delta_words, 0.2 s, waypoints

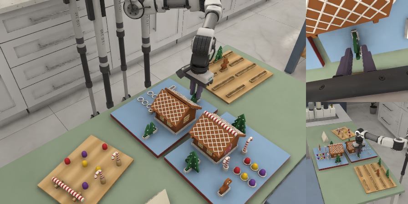R 171 711 807, 0 100 0, -68 1 73, 20. Base. Camera 781, 0 68 73, 100 0 0

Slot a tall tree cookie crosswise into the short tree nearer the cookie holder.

R left 1 up 20 away 4 B500500500
